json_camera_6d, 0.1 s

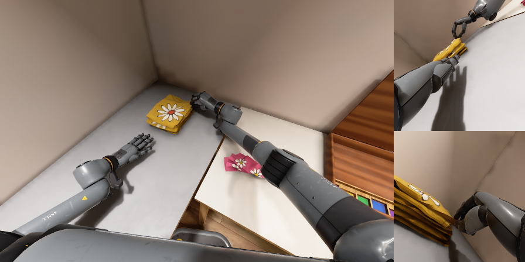R -18 -144 787, -64 2 77, -49 -78 -40, 0, tips 16 41 122, 24 56 124, 6 55 124, -13 54 121. L -259 124 682, 15 37 92, -42 87 -28, 28, tips 59 -103 74, 33 -143 96, 6 -153 101, -22 -145 97. Base. Camera 1371, 0 -63 -78
{"right": {"position": [-0.018, -0.144, 0.787], "rotation": [-0.590, 0.629, -0.506, -0.490, -0.777, -0.395], "gripper": 0.000, "thumb": [0.016, 0.041, 0.122], "index": [0.024, 0.056, 0.124], "middle": [0.006, 0.055, 0.124], "ring": [-0.013, 0.054, 0.121]}, "left": {"position": [-0.259, 0.124, 0.682], "rotation": [0.896, 0.342, -0.283, -0.418, 0.866, -0.276], "gripper": 0.028, "thumb": [0.059, -0.103, 0.074], "index": [0.033, -0.143, 0.096], "middle": [0.006, -0.153, 0.101], "ring": [-0.022, -0.145, 0.097]}, "base": [0.000, 0.000, 0.000]}

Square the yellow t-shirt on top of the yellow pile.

{"right": {"position": [-0.019, -0.146, 0.785], "rotation": [-0.590, 0.630, -0.506, -0.490, -0.777, -0.395], "gripper": 0.016, "thumb": [0.017, 0.030, 0.124], "index": [0.025, 0.063, 0.125], "middle": [0.006, 0.062, 0.125], "ring": [-0.014, 0.062, 0.121]}, "left": {"position": [-0.259, 0.124, 0.682], "rotation": [0.896, 0.342, -0.283, -0.418, 0.866, -0.276], "gripper": 0.028, "thumb": [0.058, -0.103, 0.074], "index": [0.033, -0.142, 0.097], "middle": [0.006, -0.153, 0.102], "ring": [-0.022, -0.145, 0.097]}, "base": [0.000, 0.000, 0.000]}
